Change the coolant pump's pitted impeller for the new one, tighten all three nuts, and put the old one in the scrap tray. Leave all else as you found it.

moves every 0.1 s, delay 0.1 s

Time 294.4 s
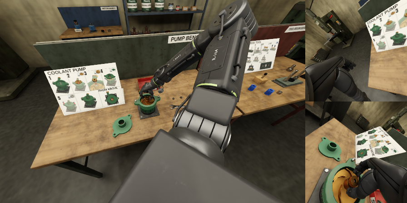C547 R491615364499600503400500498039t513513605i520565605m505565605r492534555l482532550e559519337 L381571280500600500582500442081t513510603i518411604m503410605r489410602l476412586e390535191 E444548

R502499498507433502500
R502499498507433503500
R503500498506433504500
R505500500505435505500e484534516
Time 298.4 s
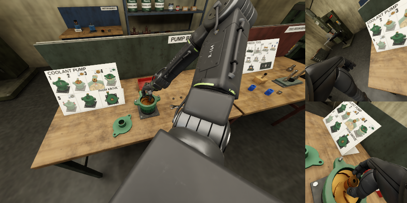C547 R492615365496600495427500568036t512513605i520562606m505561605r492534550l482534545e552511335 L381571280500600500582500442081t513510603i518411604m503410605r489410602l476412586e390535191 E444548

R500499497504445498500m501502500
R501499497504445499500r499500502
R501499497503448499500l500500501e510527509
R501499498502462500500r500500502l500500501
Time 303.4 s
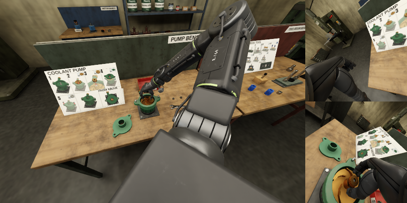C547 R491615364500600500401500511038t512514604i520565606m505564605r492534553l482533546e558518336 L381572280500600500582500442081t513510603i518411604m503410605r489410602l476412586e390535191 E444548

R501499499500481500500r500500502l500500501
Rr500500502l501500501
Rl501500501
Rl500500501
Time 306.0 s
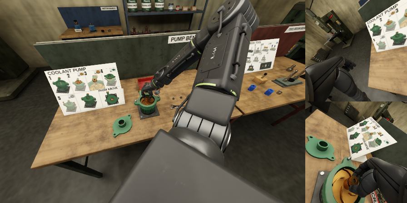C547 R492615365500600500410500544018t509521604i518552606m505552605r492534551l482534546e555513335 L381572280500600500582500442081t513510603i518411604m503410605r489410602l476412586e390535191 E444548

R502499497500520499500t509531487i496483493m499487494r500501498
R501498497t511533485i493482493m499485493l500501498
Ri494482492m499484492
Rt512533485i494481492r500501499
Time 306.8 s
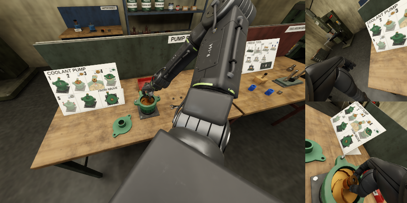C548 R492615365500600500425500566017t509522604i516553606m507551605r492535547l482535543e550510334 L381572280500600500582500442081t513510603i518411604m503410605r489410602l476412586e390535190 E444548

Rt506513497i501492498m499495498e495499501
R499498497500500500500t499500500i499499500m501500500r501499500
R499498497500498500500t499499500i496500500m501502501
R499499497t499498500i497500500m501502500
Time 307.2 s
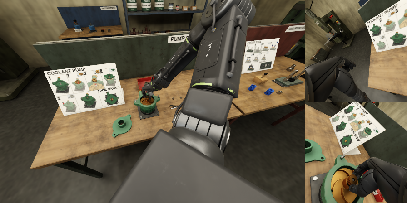C548 R492615365500600500425500567019t509522604i518554606m506551605r491536547l482535543e549510335 L381571280500600500582500442081t513510603i518411604m503410605r489410602l476412586e390535190 E444548

R500499497500491500500t501498500i498501500m501502500
R500499498500481500500t501498500i499502500m501503500
R500499498500471500500t503494500i500508499m500509500r499500503l500499503
R500499499500466500500t503493500i501509499m500510500r499499503
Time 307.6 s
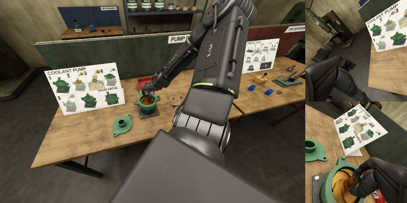C547 R492615365500600500419500559024t509519604i516556606m507555605r492535547l482535543e551511335 L381571280500600500582500442081t513510603i518411604m503410605r489410602l476412586e391535191 E444548

R501500498500464500500t503496500i502507499m499508500r500499506l500499505
R501499498500464500500
R501499498500463500500i502501500r500500502
R500499499500463500500i502501500r500500502l500500501e511524507
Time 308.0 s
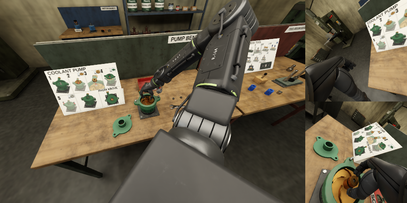C547 R491615364500600500401500517039t512513604i518564605m506564605r492534553l482533548e558518336 L381571280500600500582500442081t513510603i518411604m503410605r489410602l476412586e390535191 E444548

R500499499500470500500i502500500r500500502l501499502
R501500499500482500500t500501500i501500500r500500502
Rl500500501
hold
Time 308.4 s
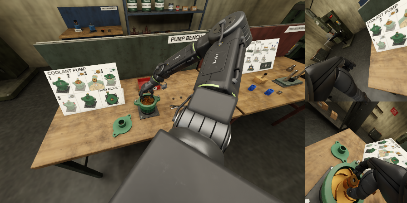C547 R491615364500600500401500486039t512513604i520565605m506564605r492534555l482533550e560523338 L381572280500600500582500442081t513510603i518411604m503410605r489410602l476412586e390535191 E444548

hold
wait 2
Rt500502500i500497500m500497500
R501498498500501500500t500505500i500495500m500495500
Ri500495500
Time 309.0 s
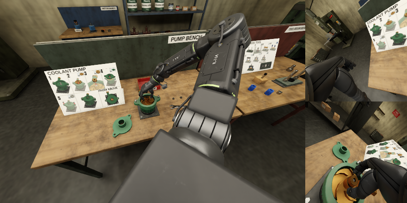C547 R491615364500600500401500484037t512514604i520564605m506564605r492534555l482533550e560524338 L381572280500600500582500442081t513510603i518411604m503410605r489410602l476412586e390535191 E444548

R501498498500502500500t500504500i500495500m500495500
R501499498500502500500t500504500i500495500m500495500
R501499498500502500500i500495500m500495500
R501499498500502500500t500504500i500495500m500495500
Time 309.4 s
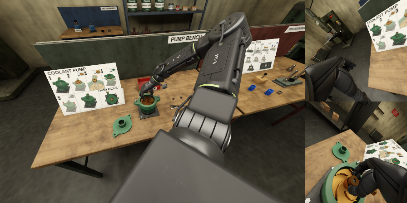C547 R492615364500600500401500486026t512519604i520558605m506558605r492534555l482533550e560523338 L381572280500600500582500442081t513510603i518411604m503410605r489410602l476412586e390535191 E444548

R500499499500502500500t500499500i500494500m500495500
R500499499501503500500t501505499i500497499m500497499
R501499499501508500500t502519494i499491496m499492496r500500498l501500499
R501499499500515500500t504532487i498486494m499487493l501500498
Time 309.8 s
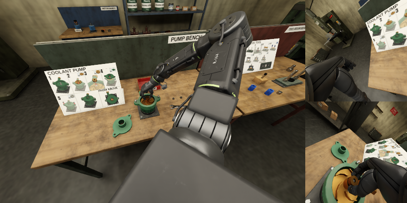C547 R491615364500600500401500489022t512519605i520553606m506554606r492534555l482533550e560522337 L381572280500600500582500442081t513510603i518411604m503410605r489410602l476412586e390535191 E444548

R501499499500522500500t504534485i497484494m499485493r500500497
R500499499500526500500t505534485i497484494m499485493l500500498
R500499499500529500500i496483494m499484493r500500498l500500498
R500499499500530500500t509533485m499484492r500500498
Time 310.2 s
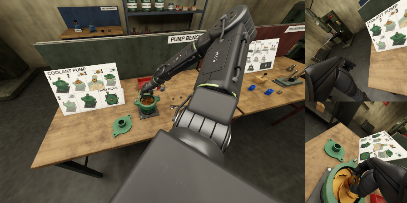C547 R491615364500600500401500510018t509523604i521552605m505554605r492534552l482533548e559519336 L381571280500600500582500442081t513510603i518411604m503410605r489410602l476412586e390535191 E444548

R501498500501530500500r500500498l500500498
R501498500501530500500
R502499500501529500500t513533485r500500498l500501498
R502499500500528500500
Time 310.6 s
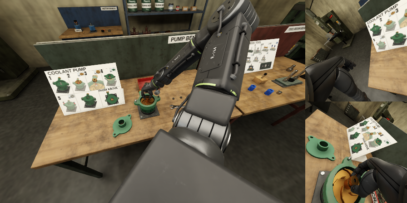C547 R492615364500600500410500544017t506523603i520552605m505553605r492534550l482533545e554513335 L381572280500600500582500442081t513510603i518411604m503410605r489410602l476412586e390535191 E444548

R502499499500520500500t515533485i497483493r500501498l500501498
R501499497
Rt515532485i497481492m500488495l500501499
hold
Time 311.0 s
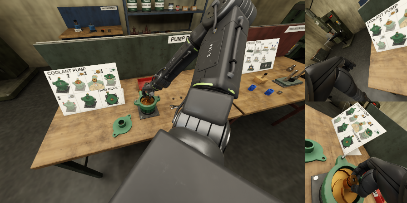C548 R492615365500600501424500565015t506525603i520553606m505551603r492534548l482534543e550510335 L381572280500600500582500442081t513510603i518411604m503410605r489410602l476412586e390535191 E444548

Rt516532485r499501499
hold
Rt517527488i496484493m498489495
R499499497500501500500t518524491i496485494m498491496r500501499
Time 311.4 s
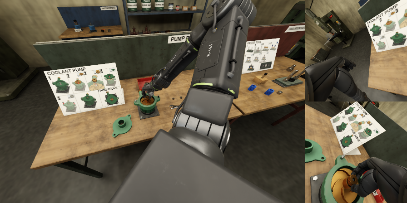C548 R492615365500600501425499566015t507525603i522553606m506551604r491535547l482535543e550510335 L381572280500600500582500442081t513510603i518411604m503410605r489410602l476412586e390535190 E444548

Rt510512497i498492497m500495498r500501500
R499499498500500500500t498501500i500499500m501500500r500499500
Rt498500499i500501500m501502500r500499500
R499499498500498500500t499500499m501502500
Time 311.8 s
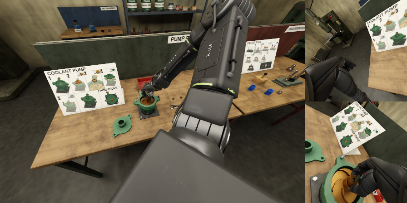C547 R492615365500600501425499566018t506523604i522554606m505551604r492535547l482535543e550510335 L381572280500600500582500442081t513510603i518411604m503410605r489410602l476412586e390535191 E444548

R500499498500491500500t501499500i500502500m501502500
R500499498500480500500t501499500i500503500m501503500
R500499498500471500500t504493500i500508499m500509500r500500501l500498502
R500499498500466500500t506491501i499509500m500512501r500499505l500499502
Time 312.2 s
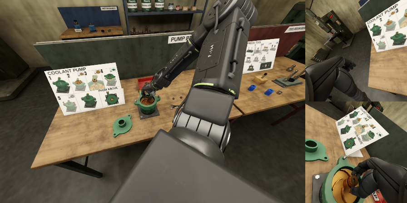C547 R492615365500600501417499555023t506520603i522557606m506555604r492535547l482535543e552511335 L381572280500600500582500442081t513510603i518411604m503410605r489410602l476412586e390535191 E444548

R501499498500464500500t507492501m499508501r500499504l500498505
R501499498500464500500t504497500l500500503
R501500498500464499500t501501500i499501500r500501503
R501500498500464499500r500501503l501500501e508524508
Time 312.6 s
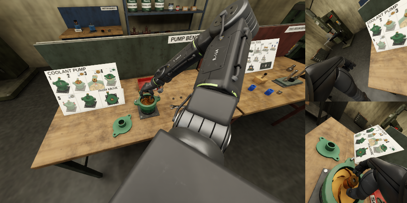C547 R492615365500600501401500517039t513513604i521565606m505564605r492534551l481533547e558517336 L381572280500600500582500442081t513510603i518411604m503410605r489410602l476412586e390535191 E444548

R501499498500470500500
R501499499500482500500r500500502l500500501
R501499499500492500500l500500501
Rl500500501
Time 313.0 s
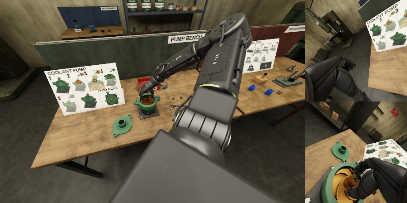C547 R492615364500600500401500485038t512514604i520565605m505564605r492534555l482533548e560524337 L381572280500600500582500442081t513510603i518411604m503410605r489410602l476412586e390535191 E444548

Rt501500500r500499501l500500501
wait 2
R500498498
R499498498t500502500i500497500m500497500l501499501
Rt500505500i500495500m500495500
R500499498500501500500i500495500m500495500
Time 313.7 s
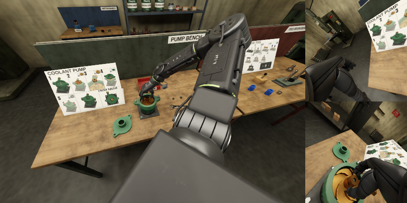C547 R492615364500600500401500485037t513514604i520564605m505564605r492534556l482533550e560524338 L381572280500600500582500442081t513510603i518411604m503410605r489410602l476412586e390535191 E444548

R500499498500502500500t500504500i500494500m500495500
Rt500503500i500494500m500495500
R500498499500502500500t500503500i500494500m500495500
R500498499500502500500t500499500i500494500m500495500
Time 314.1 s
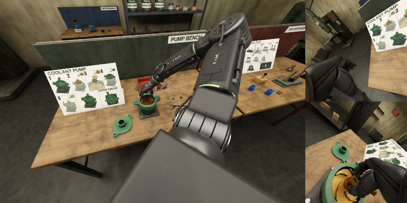C547 R491615364500600500401500486025t513519604i520556606m505557605r492533556l482532550e560523338 L381572280500600500582500442081t513510603i518411604m503410605r489410602l476412586e390535191 E444548

R500498499500503500500i500494500m500495500
R501499498500504500500i500499500m500495500
R501500499500509500500t500501500i500498499m500499499
R501500499500514500500t501514497i498492497m500494497r500500499l500501499
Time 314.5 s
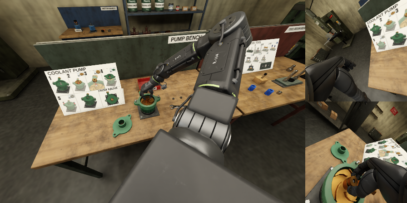C547 R491615364500600500401500489023t513517604i520553606m505553606r492533556l482532550e560523337 L381572280500600500582500442081t513510603i518411604m503410605r489410602l476412586e390535191 E444548

R501499499501521500500t502527492i497485495m499488494r500500497l500500498
R501499499501526500500t503527491i497485495m499487494
R501499499501529500500t503525492i498486495l501500498
R501499500500529500500t506527490i498485494m500486493r500500498l501500498
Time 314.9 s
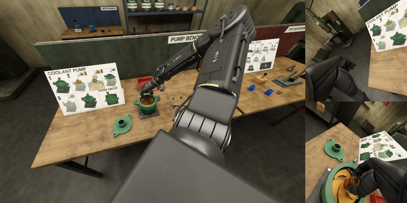C547 R491615364500600500401500510019t510520604i520551606m504552605r492533554l482533549e559519336 L381572280500600500582500442081t513510603i518411604m503410605r489410602l476412586e390535191 E444548

R501499500500530500500t508530488i497483493m500484492r500500498
R501499500500530500500t509529489i497485494m500485493r500500498l500500498
R501499500500530500500t511530488i496484493m499484492r500500498l500500498
R502499500501528500500t513533486i496483492m499483491r500500498
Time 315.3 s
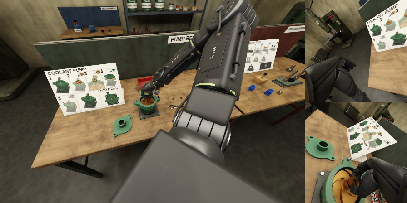C547 R491615365500600500410500544017t506521604i521550605m506552605r492533551l483533546e554513335 L381572280500600500582500442081t513510603i518411604m503410605r489410602l476412586e390535191 E444548

R502499500501520500500t515533486r500500498l500500498
Ri496482492r500501498l500501498
Rt516533485
hold
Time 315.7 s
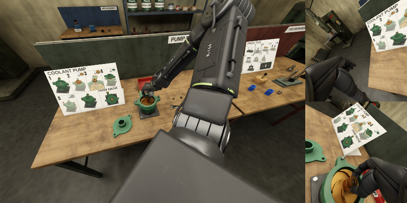C548 R492615365500600501424500565016t506522603i517551605m508550604r492533549l482533544e550510335 L381572280500600500582500442081t513510603i518411604m503410605r489410602l476412586e391535191 E444548

Rm498487493r500501499l500501499
hold
R499498494499500500500t508517495i501490496m499493497
R499498494499501500500t500499500i500499500m500499500r500499501l500499501
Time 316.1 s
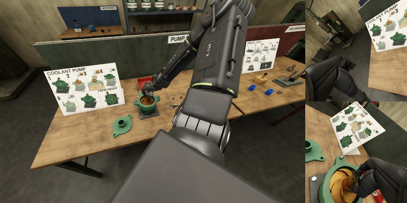C548 R492615365500600501425499566015t507523603i515551605m506549604r492535548l482534543e549510335 L381572280500600500582500442081t513510603i518411604m503410605r489410602l476412586e390535190 E444548

Rt500499500i499500500m500501500
Rt500499500i499501500m500501500
Rt501499500i499501499m500501499
Rt501498500i499501499m501501499
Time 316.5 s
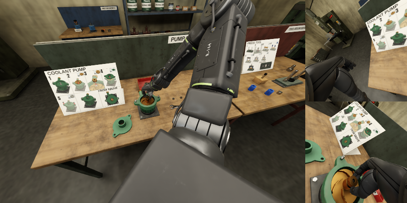C547 R492615365500600500426500567021t506520603i515554606m506552605r492534549l482533544e549509335 L381572280500600500582500442081t513510603i518411604m503410605r489410602l476412586e390535190 E444548

Rt504493500i500509499m501510500r500500502l500500501
Rt506491500i501511499m500514500l500500503
Rt505495501i503509500m500510501r499501504
Rt503499501r500500503l501499504
